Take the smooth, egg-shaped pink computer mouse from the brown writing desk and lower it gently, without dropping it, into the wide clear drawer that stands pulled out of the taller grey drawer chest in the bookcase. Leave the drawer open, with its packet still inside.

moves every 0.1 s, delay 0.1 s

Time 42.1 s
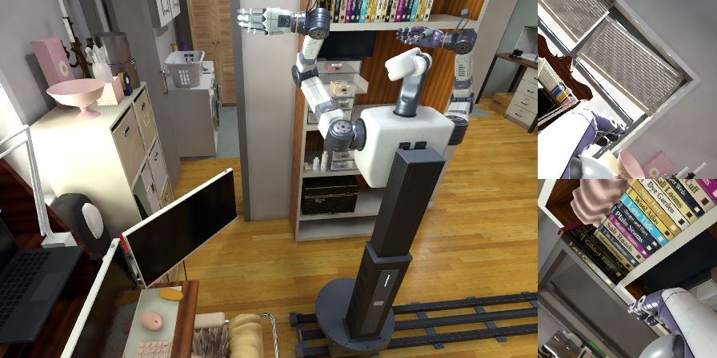C535 R646557587401508494493488599096t515488623i521606624m504606625r487607622l472604602e730630584 L490531527424502565565511575096t515512623i521394624m504394625r487393622l472396602e541592572

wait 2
Li501500500r500511501l500502501
Li502500500m501500500r500542494l502524507
Lm502500500r502564467l506554496
Lr503551448l507561468
Li501500500l505539455
Ll501511465
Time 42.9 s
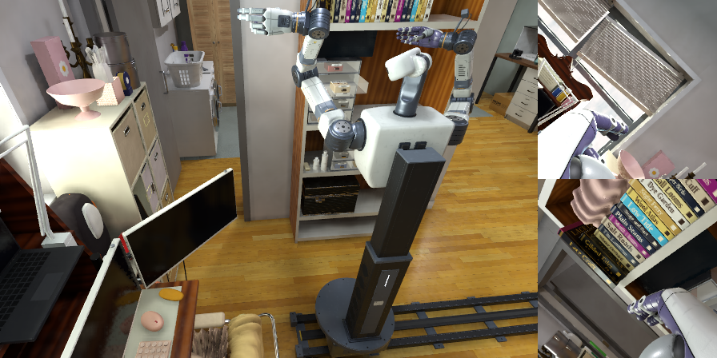C535 R646557587401508494493488599096t515488623i521606624m504606625r487607622l472604602e730630584 L490531527424502565565511575096t515512623i523394624m506394625r489457591l477450598e541592572

Ll500499484
Lr500500495l500499493
R500502500 L500502500
R500507500e500507500 L500507500e500507500
R500513500e500514500 L500513500e500514500
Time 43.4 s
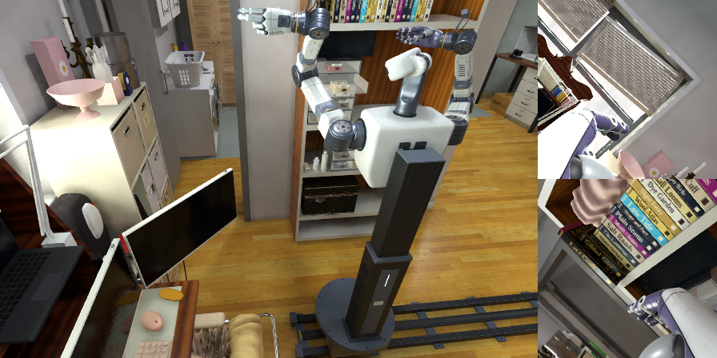C535 R646557587401508494493488599096t515488623i521606624m504606625r487607622l472604602e730630584 L490531527424502565565511575096t515512623i524395624m506394625r490460567l478461560e541592572

R500520500e500520500 L500520501e500520500
R500525501e501524499 L500525501e500523501
R500528501e502527499 L500528500e500526502
R500525500e501525500 L500525500e500524501
R500522499e500522500 L500522500e500522500
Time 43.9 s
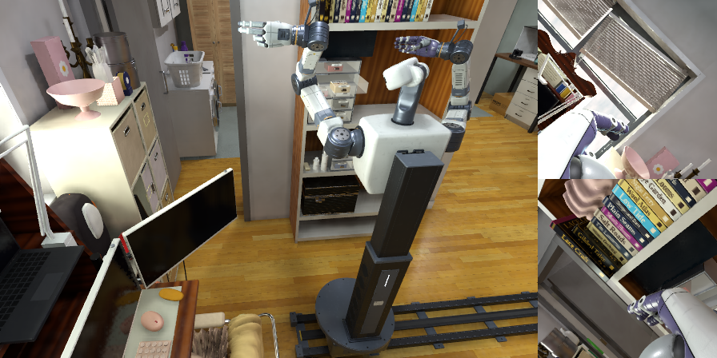C535 R646567587401508494493488599096t515488623i521606624m504606625r487607622l472604602e730640584 L490541527424502565565511575096t515512623i524395624m506394625r490460566l478461559e541602573

R500521499e500521500 L500521500e500521500
R500520500e500520500 L500520500e500521500
R500521501e499521500 L500521500e500521500
R500521501e499521500 L500521500e500521500
R500521500e500521500 L500521500e500521500
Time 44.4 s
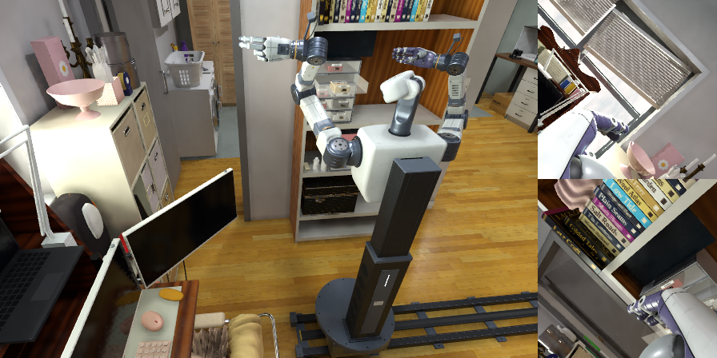C535 R646578587401508494493488599096t515488623i521606624m504606625r487607622l472604602e730651584 L490552527424502565565511575096t515512623i524395624m506394625r490460566l478461559e541613573

R500520500e500520500 L500520500e500520499
R500521500e500521500 L500521500e500521500
R500520500e500520500 L500520500e500521500
R500520500e499520500 L500520500e500520499
R500517500e498518501 L500517500e500519498
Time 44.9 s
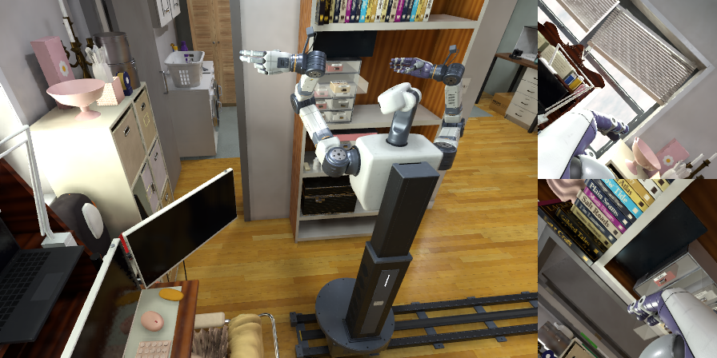C535 R646589587401508494493488599096t515488623i521606624m504606625r487607622l472604602e730662584 L490563527424502565565511575096t515512623i524395624m506394625r490460566l478461559e541624573

R500512499e498513501 L500512500e500514498
R500505499 L500505500
hold
hold
R500501500
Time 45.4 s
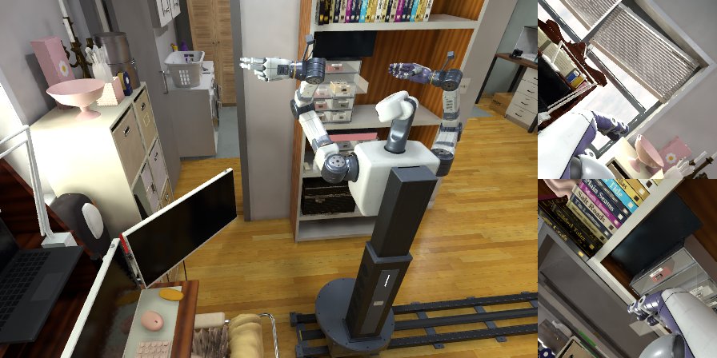C535 R646594587401508494493488599096t515488623i521606624m504606625r487607622l472604602e730667585 L490568527424502565565511575096t515512623i524395624m506394625r490460566l478461559e541629572

hold
hold
B500500502
B500502509
B500504518
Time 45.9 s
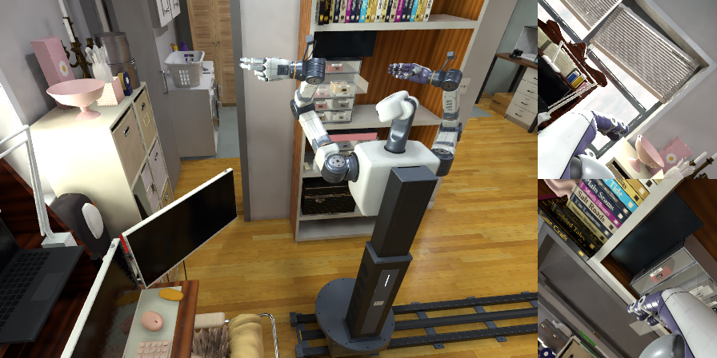C535 R645594587401508493492488599096t515488623i521606624m504606625r487607622l472604602e730667585 L490568527424502565565511575096t515512623i524395624m506394625r490460566l478461559e541629572

B500505527
B500507535
B500509544
B501511552
B502512559
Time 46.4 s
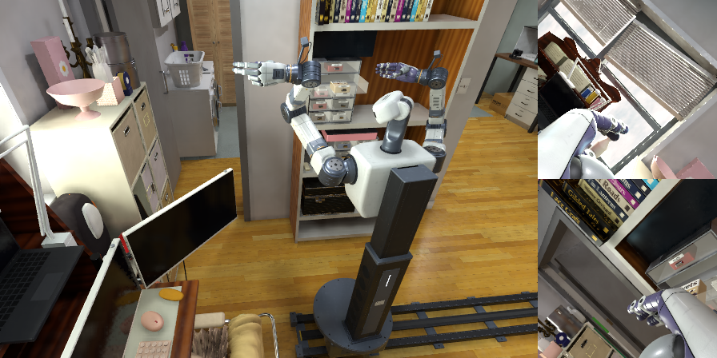C535 R630594588402508481480488597096t515488623i521606624m504606625r487607622l472604602e716667594 L483568509417502555555511583096t515512623i524395624m506394625r490460566l478461559e529629562

B502513565
B502514570
B504516575
B505517579
B506517582
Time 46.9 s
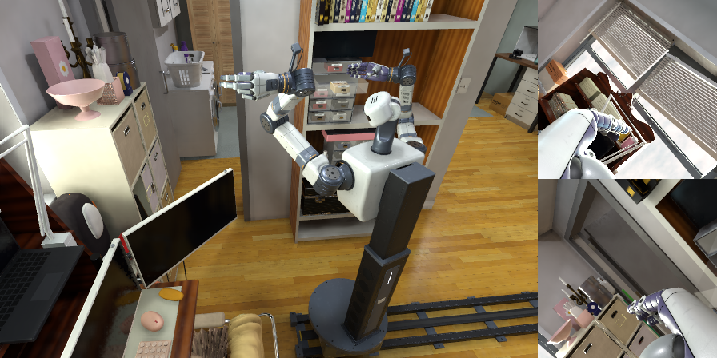C535 R598594586410508457456488589096t515488623i521606624m504606625r487607622l472604602e681667613 L475568472406502533533511594096t515512623i524395624m506394625r490460566l478461559e508629537

B508517584
B509517584
B509517585
B510515584
B511514581
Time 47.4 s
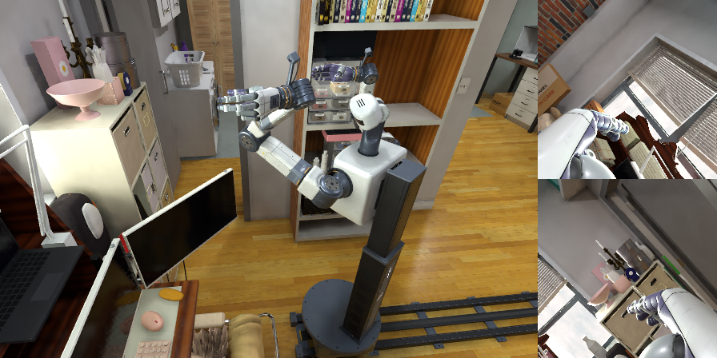C535 R559594574427508432431488572096t515488623i521606624m504606625r487607622l472604602e631667625 L477568429400502502503511599096t515512623i524395624m506394625r490460566l478461559e489629500

B511513579
B512511575
B511510570
B510509564
B510507559
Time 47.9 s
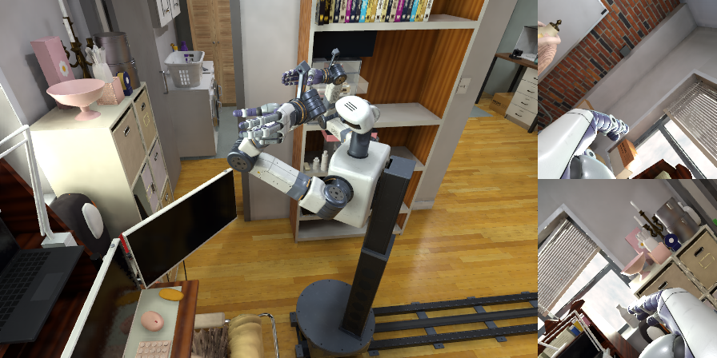C535 R529594557449508415414488550096t515488623i521606624m504606625r487607622l472604602e583667625 L489568395403502475475511596096t515512623i524395624m506394625r490460566l478461559e482629465

B509505552
B507505543
B505503536
B503501527
B500500518
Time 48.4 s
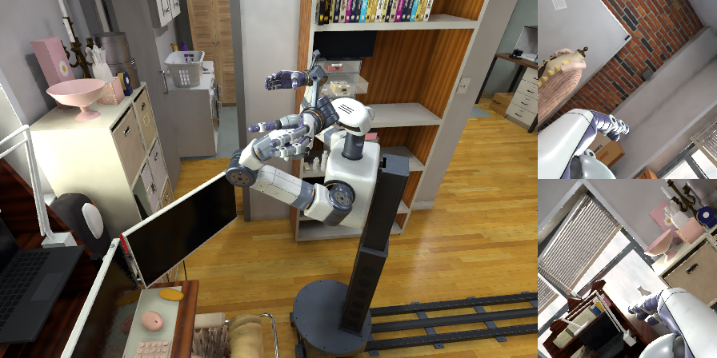C535 R513594544464508407407488535096t515488623i521606624m504606625r487607622l472604602e554667620 L502568377409502459460511591096t515512623i524395624m506394625r490460566l478461559e483629444

B499500508
hold
hold
hold
hold
